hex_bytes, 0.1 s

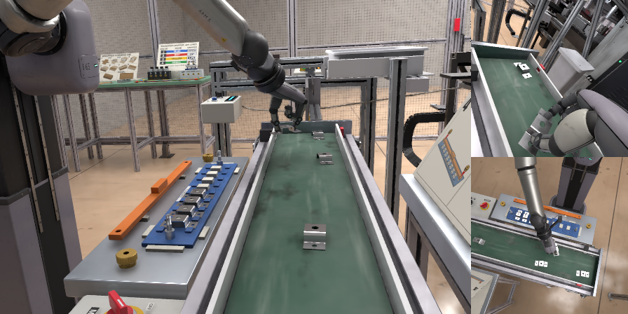R 101 174 870, -8 96 27, 95 0 30, 15, tips 12 20 104, 12 58 106, 5 37 54, -8 34 49. Base. Camera 1138, -1 26 96, 100 5 0

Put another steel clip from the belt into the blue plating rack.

7D46EC82E7CD8068A6FFF7FE7F480080080F801800800800800800800800800800
